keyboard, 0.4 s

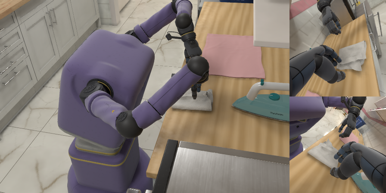R 152 705 938, 1 100 0, 26 0 96, 28, tips 17 19 106, 26 62 106, 7 62 106. L 162 720 1141, 3 100 -5, -38 6 92, 28, tips 17 -18 105, 26 -62 107, 7 -62 107. Camera 1730, -4 61 79, 100 6 0

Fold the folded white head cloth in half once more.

R> a2 f4 w1 index 0 -1 0 L> f1 s2 q2 x1
